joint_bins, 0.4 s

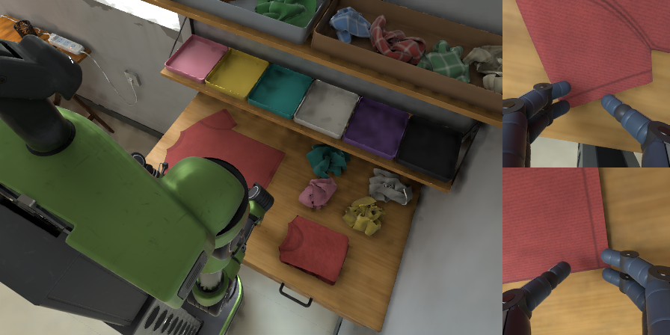R joints -3 -17 103 40 -78 90, 369 -138 795, 8 0 -100, -9 -100 -1, 33, tips 0 -26 146, 12 24 146, -12 24 146. L joints 13 -30 111 41 -83 77, 282 189 795, 9 0 -100, 13 -99 1, 33, tips 0 25 145, 12 -25 147, -12 -25 147. Torso joints 707. Base. Camera -81 -384 2017, 45 22 -86, 46 -89 1

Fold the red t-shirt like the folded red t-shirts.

128 130 122 129 131 125 67 128 128 128 128 128 128 128 128 128 129 130 122 128 131 124 67 128 128 128 128 128 128 128 128 128 128 128 128 128
